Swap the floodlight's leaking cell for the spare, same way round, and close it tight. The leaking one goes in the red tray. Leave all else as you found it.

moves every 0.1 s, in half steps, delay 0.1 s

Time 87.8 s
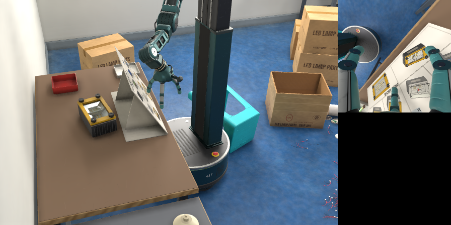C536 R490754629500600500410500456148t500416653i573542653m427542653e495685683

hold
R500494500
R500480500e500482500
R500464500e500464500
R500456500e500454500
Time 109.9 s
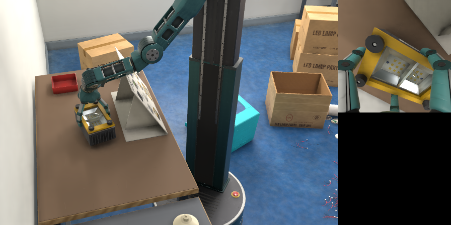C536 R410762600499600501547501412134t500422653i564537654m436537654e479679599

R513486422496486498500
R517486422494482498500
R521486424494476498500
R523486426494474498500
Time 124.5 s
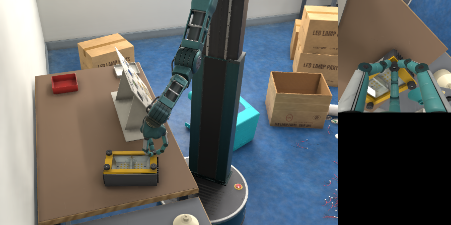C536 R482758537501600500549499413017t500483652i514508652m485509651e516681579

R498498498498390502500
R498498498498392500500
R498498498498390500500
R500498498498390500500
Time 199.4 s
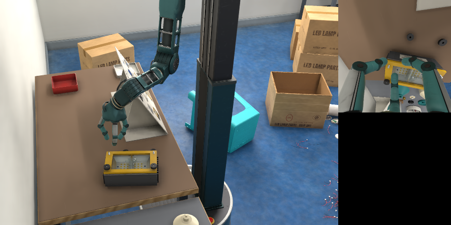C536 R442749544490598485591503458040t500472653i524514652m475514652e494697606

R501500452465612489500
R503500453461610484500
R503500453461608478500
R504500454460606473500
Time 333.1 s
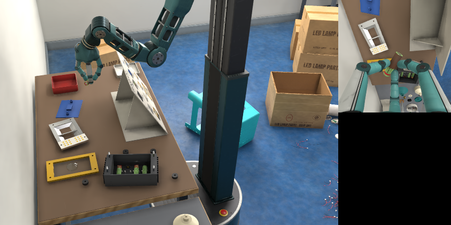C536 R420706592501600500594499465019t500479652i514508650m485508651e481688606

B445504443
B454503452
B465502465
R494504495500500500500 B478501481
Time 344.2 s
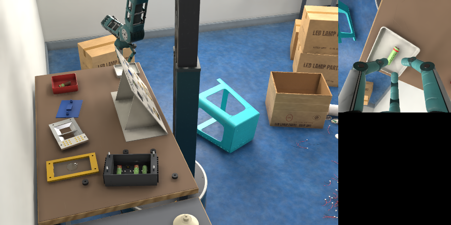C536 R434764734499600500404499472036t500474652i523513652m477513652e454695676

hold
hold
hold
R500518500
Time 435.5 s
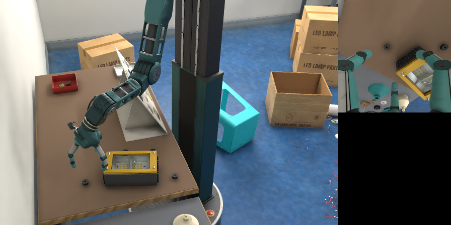C536 R422754517500600501592499540109t500434653i553531653m447531653e474692579

R483566497t500508500i490494500m509495500
R502540499t500508500i490494500m510494500
R504514500t500508500i490494500m510494500
Rt500508500i489494500m511494500
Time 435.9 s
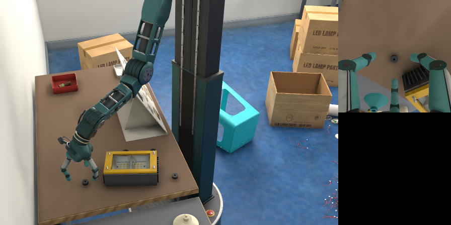C536 R416767515501600500588499547084t500445653i541524653m458524653e468689574

Rt500510500i489494500m511494500
Rt500512500i490494500m511494500
Rt500512500i495497500m505497500
Rt500513499i496498499m504498499
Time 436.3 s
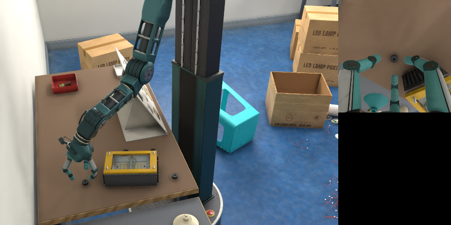C536 R416767515500600500588500547056t500457653i528516653m471517653e469689574

Rt500503499i495497498m505497498
Rt500508497i486492495m514492495
Rt500504500i500500501m500500501
Rt500503501i504502502m496502502
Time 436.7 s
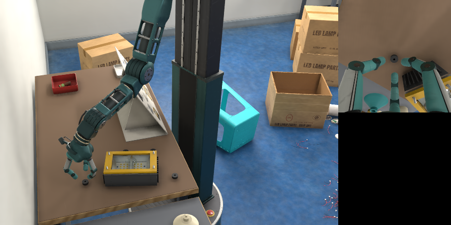C536 R416767515500600500588500547037t500468651i520512651m479512651e469689574

R500506500
R500512500t500501500
R500514500t500501500
R498514501
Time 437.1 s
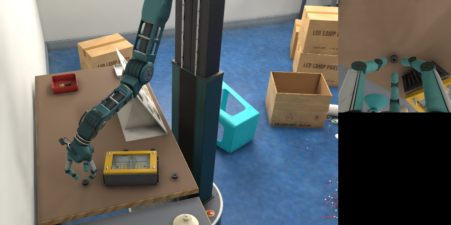C536 R416768515500600500588500547039t500471652i524514653m476514653e468689574

R497514499
R499514498
R500518500
R500520500
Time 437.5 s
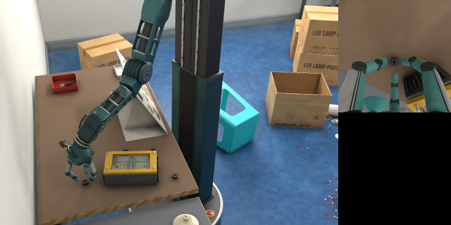C536 R416771515500600500588500547039t500472652i524514653m476514653e467688572

R500524500
R500528500
R501522502
R500510500
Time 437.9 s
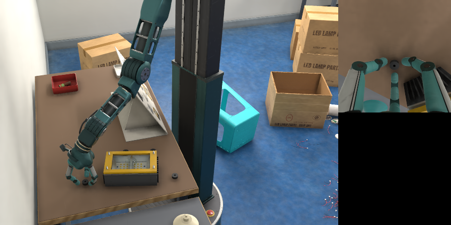C536 R416777515500600500588500547039t500472652i524514653m476514653e465686570

hold
hold
Ri499499500m502499500
Rt500504500i495497500m505497500
hold
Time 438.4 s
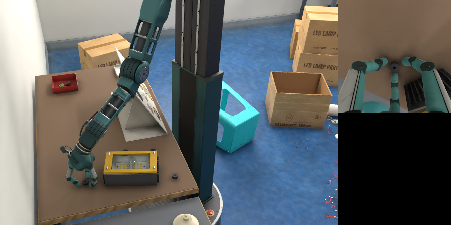C536 R416778515500600500588500547039t500472652i524514653m476514653e465686569

Rt500504500i495497500m505497500
Rt500504501i495497500m505497500
Rt500504501i495497500m505497500
Rt500505500i495497500m505497500
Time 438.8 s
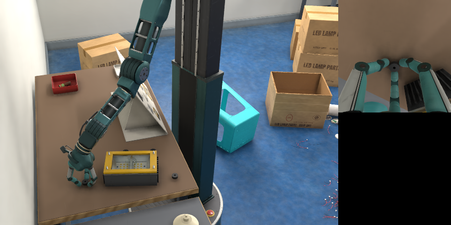C536 R416778515500600500588500547026t500477653i518510653m482510653e465686569

Rt500506499i497498499m501499499
Rt500506497i492496496m508495496
Rt500513494i483490490m517490490
Rt500519490i476486484m525486484
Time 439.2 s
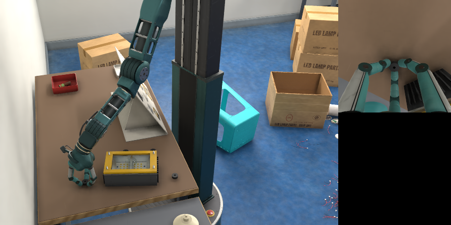C536 R416778515500600500588500547021t500480653i516509653m484509653e465686569

Rt500519490i476486484m525486484
hold
hold
R502476499
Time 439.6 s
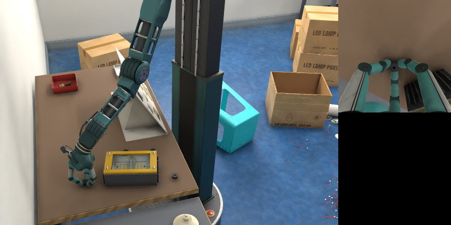C536 R416778515500600500588500547018t500481652i515508652m485508652e465686569

R506448499500498500500
R524422500500490500500
R544408500500480500500
R562400501500472500500
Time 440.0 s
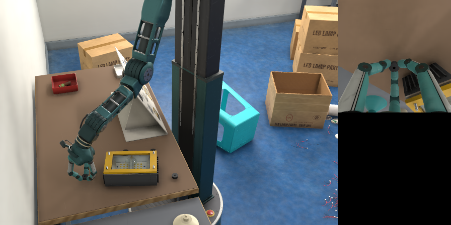C536 R418768515500600500587500549018t500481652i514508652m485508652e470690575

R572402501502468499500
R590432500502462499500
R598470498502458499500
R570508500502468499500
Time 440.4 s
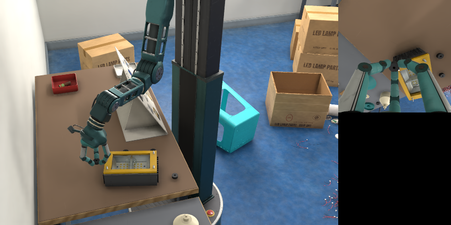C536 R433750515499600499574501567018t500481652i514508652m485508652e479695584

R532528499
R506526499
R500512500499500498500
hold
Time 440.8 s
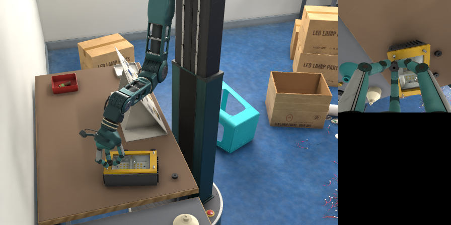C536 R442753515499600500564500577018t500481652i514508652m485508652e483696588

hold
R492500501
R482502504
R481506502
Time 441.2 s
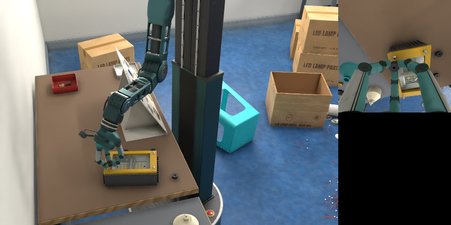C536 R442753515500600500564501577018t500481652i514508652m485508652e482696588

R486510502
hold
R498504501
R502504499
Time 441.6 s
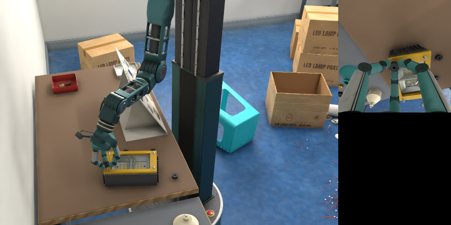C536 R438754515500600500564500577018t500481652i514508652m485508652e481696587

R500504500
R500504500
R500506500
hold
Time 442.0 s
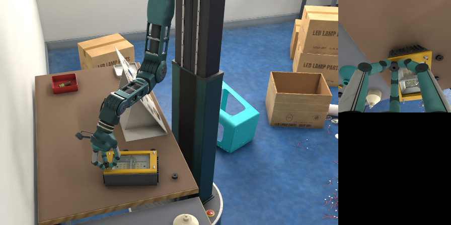C536 R438755515500600500564500577018t500481652i514508652m485508652e481696587

hold
R500502500
R500498500
hold
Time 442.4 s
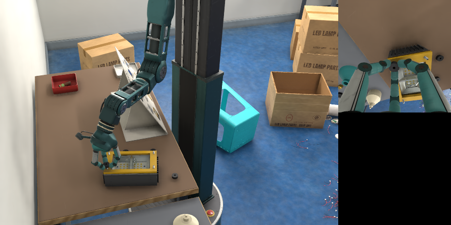C536 R439755515499600500564501577018t500481652i514508652m485508652e481696587

R497500499i476488484m524487484
Ri476488484m524487484
R499500498i476488484m524487484
R501500497i476488485m525487485
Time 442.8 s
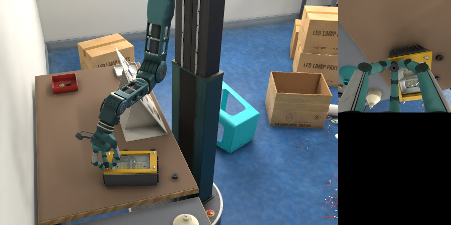C536 R438755515500600500564500577018t500481652i514508652m485508652e481696587

Ri476488485m524487485
R502500499i476488485m524487485
Ri476488485m525487484
R501500502i476488485m525487484
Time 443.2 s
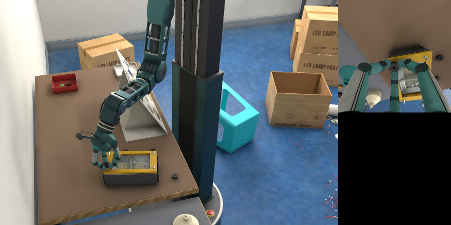C536 R439755515500600500564500577018t500481652i514508652m485508652e481696587

Ri476488485m525487484
Ri476488485m525487484
R499500503i476488485m525487484
Ri476488485m525488484
R498500501i476488485m525488484
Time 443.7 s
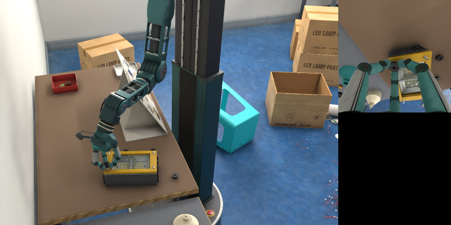C536 R439755516500600500564501577018t500481652i514508652m485508652e482696587

Ri476488485m525488484
R499500498i476488485m525488484
Ri476488485m525488484
Ri476488485m525488484
R500502500i476488485m525488484
R500504500i476488485m525488484
Ri476488485m525488484
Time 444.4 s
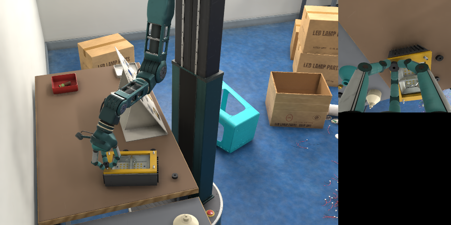C536 R438755516500600500564500577018t500481652i514508652m485508652e481696587

Ri476488485m525488484
Ri476488485m525488484
Ri476488485m525488484
Ri476488485m525488484
R500506500i476488485m525488484
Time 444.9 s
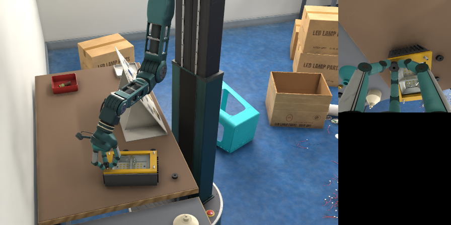C536 R439756516500600500564501577018t500481652i514508652m485508652e481696587

R500510500i476488485m525488484
R500512500i476489485m524488484
R499508498i476488485m525488484
Ri476489485m525488484
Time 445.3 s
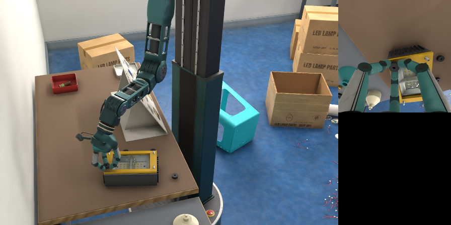C536 R439757516500600500564500577018t500481652i514508652m485508652e481696587

Ri476489485m525488485
Ri476488485m525488485
Ri476489485m525488484
Rt500518491i476489486m524488485
Rt500517491i477490486m524489485
R499500498500502500500t500516492i478490487m523489486
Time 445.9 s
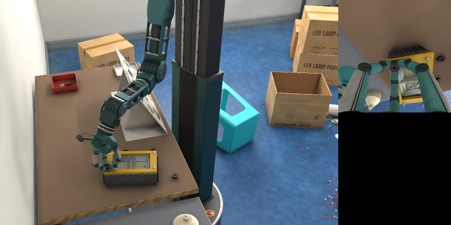C536 R439758516500600500564500577018t500482652i514508652m485509652e481696587

R499500498500518500500i478490487m523489486
R499498498500540500500i478490487m522490486
R500498500500570500500i478491488m522490487
R499498498500594500500i479491488m522490487
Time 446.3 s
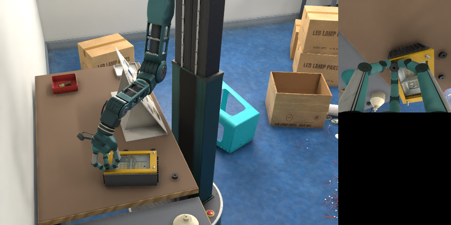C536 R439758516500600500573500568018t500481652i514508652m485508652e481695586

R497498499500610500500i479491488m522490487
R498498501500616500500t500515493i479491488m522490487
R498498501500618500500i479491487m522490487
R497498499502618499500i479491488m522490488
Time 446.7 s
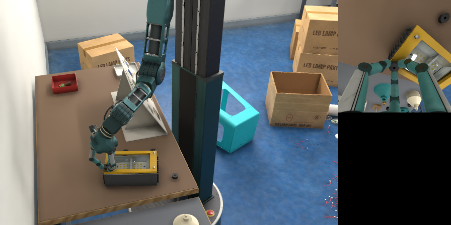C536 R439758515500600499600500500018t500481652i514508652m485509652e480693577

R497498499502618499500i479491488m522490488
R498498501502618499500i479491488m522490487
R498498501502618499500i479491488m522490487
R498498501501618497500i479491488m522490487
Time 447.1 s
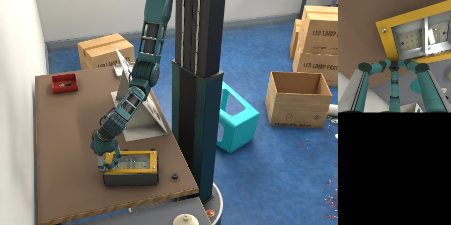C536 R439758515500600499566500425018t500482652i515508652m485508652e474685562

R498498501499620498500i479491488m522490487
R498498501499620498500i479491488m522490487
R499498503499618498500i478491488m522491487
R499498503499618498500i478491488m522491487
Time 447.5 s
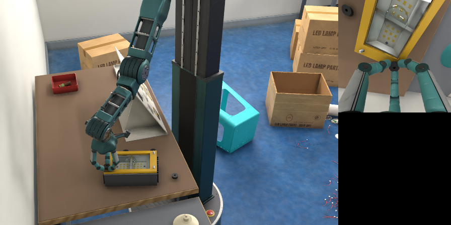C536 R439758515499600500488499401018t500481652i515508652m485508652e465675553

R499498503498620496500i478491488m522491487
R501498502498620496500i478491488m522491487
R501498502497620499500i478491487m522491487
R501498502497620499500i478491487m522491487
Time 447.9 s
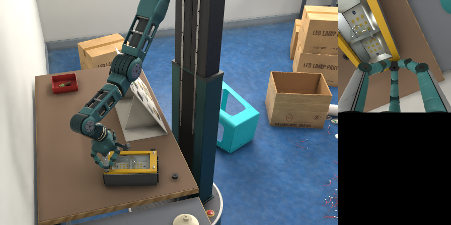C536 R438758515499600501417499444018t500482652i515509652m485508652e459676556

R501498502497620497500i478491487m522491487
R500498500497618497500i478491487m522491487
R500498500497620499500i478491487m522491487
R500498500496620502500i478491487m522491487
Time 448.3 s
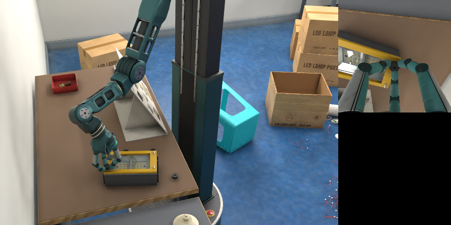C536 R438758515499600501403499525018t500481652i515508652m485508652e462685569

R502498499496620502500i478491487m522491487
R502498499496618502500i478491487m522491487
R500498500496618502500i478491487m522491487
R500498500496614502500i478491487m522491487
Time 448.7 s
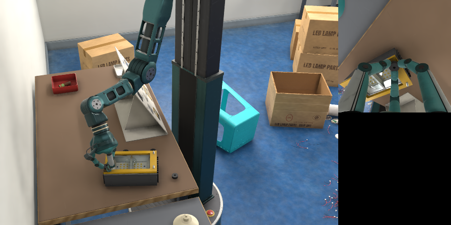C536 R438758515500600502455498589018t500481652i515508652m485508652e472693581

R500498500496602502500i478491487m522491487
R499500498496584502500i478492487m522491487
R499500498496554502500i478492487m522491487
Ri478492487m522491487
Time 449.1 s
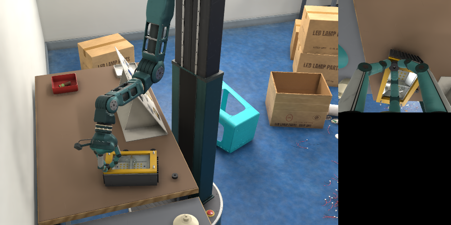C536 R439758515501600501526499597018t500482652i515508652m485508652e479695587

R499500498498506501500i478492487m522492487
Ri478492487m522492487
Ri478492488m523492487
Rt500513494i480492489m520492489
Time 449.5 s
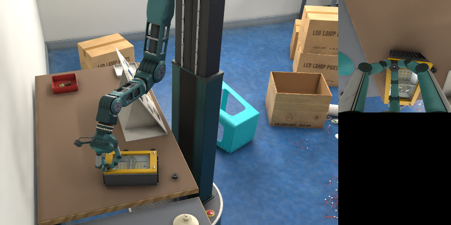C536 R439758515500600500536500593018t500482652i515509652m485509652e480696588

R499500498500498500500t500506498i491497496m510496496
R499500498500496500500t500499500i500500501m500500501
R499500498500482500500i501500500m499500500
R500500500500466500500t500498499i501500499m499501499
R500498500502438499500t500498500i501501499m499501499
